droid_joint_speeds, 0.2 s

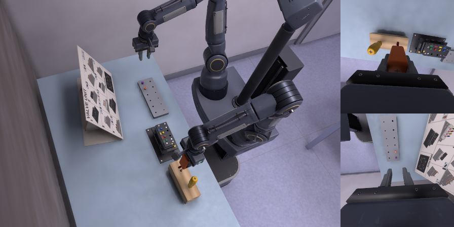R joints 23 5 14 103 -22 71 -91, 383 -337 283, 0 0 -100, 100 -1 0, 29. L joints -46 20 -44 111 -7 55 10, 402 196 225, 1 0 -100, 5 -100 0, 42. Torso joints 596. Base. Camera 773 490 1349, -30 -40 -86, -90 42 12

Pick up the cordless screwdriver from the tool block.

[0.00, 0.00, 0.00, 0.00, 0.00, 0.00, 0.00, 0.73, -0.21, -0.26, -0.02, -0.26, -0.15, 0.52, 0.16, 0.71, 0.000, 0.000, 0.000, 0.00]
